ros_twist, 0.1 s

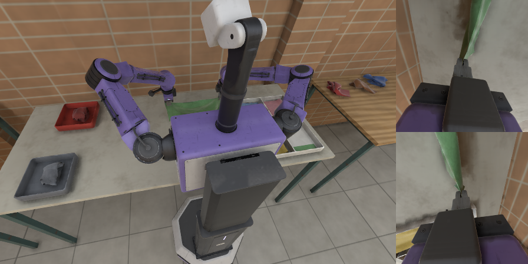R 541 -183 940, 27 -1 -96, 96 -1 27, 2. L 548 143 944, 27 -1 -96, -96 1 -27, 2. Base. Camera -306 190 1667, 63 -17 -76, -23 -97 3

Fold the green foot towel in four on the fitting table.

right_twist: {linear: {x: 0.022, y: 0.018, z: -0.002}, angular: {x: -0.01, y: -0.10, z: -0.01}}
right_gripper: {position: 0.000}
left_twist: {linear: {x: 0.036, y: 0.011, z: -0.001}, angular: {x: 0.01, y: -0.09, z: -0.05}}
left_gripper: {position: 0.000}
cmd_vel: {linear: {x: 0.000, y: 0.000}, angular: {z: 0.00}}
